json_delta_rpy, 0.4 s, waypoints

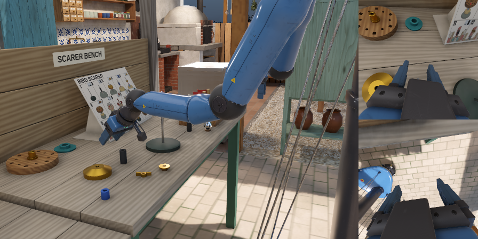R 242 -703 126, 0 0 -100, 0 -100 0, 94. L 694 31 84, 66 -24 -71, -34 -94 0, 50. Base. Camera 77 982 464, 33 -90 -27, -94 -34 -2

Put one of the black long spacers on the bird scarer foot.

{"right": {"position": {"x": 0.1, "y": 0.0, "z": -0.1}}, "left": {"position": {"x": -53.3, "y": 10.2, "z": -39.9}}}
